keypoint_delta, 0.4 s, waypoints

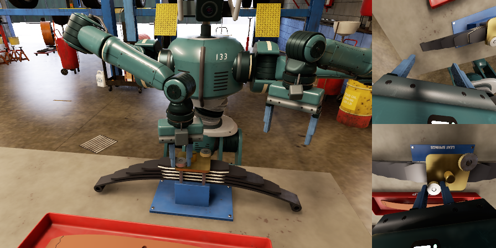R -14 379 532, 0 100 0, 100 0 9, 31. L 254 287 525, 0 100 0, -78 0 62, 90. Base. Camera 540, 0 45 89, 100 0 0

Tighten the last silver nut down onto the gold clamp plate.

R500500500525500532475500468 L500500500 B500500500
